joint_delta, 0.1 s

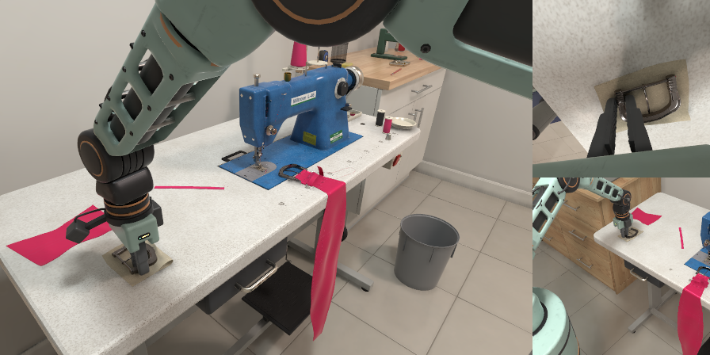R joints -25 67 -15 68 19 47 103, 684 197 -8, 0 0 -100, 99 -12 0, 12. Torso joints 123. Camera 238 392 425, 58 -66 -48, -75 -66 2

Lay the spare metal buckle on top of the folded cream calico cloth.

R501501500498500502499513
